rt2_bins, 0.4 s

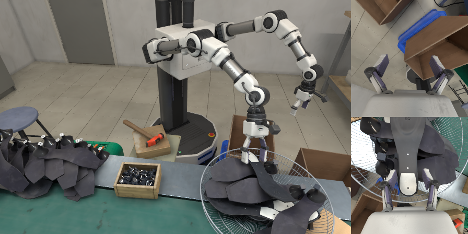R 805 -287 124, 39 -32 -86, -33 -93 19, 63. L 680 248 27, 0 0 -100, 0 -100 0, 96. Camera 1089 -813 716, -66 45 -60, 58 81 -2

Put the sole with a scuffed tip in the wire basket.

0 127 129 133 128 128 128 89 128 128 128 128 128 128 0
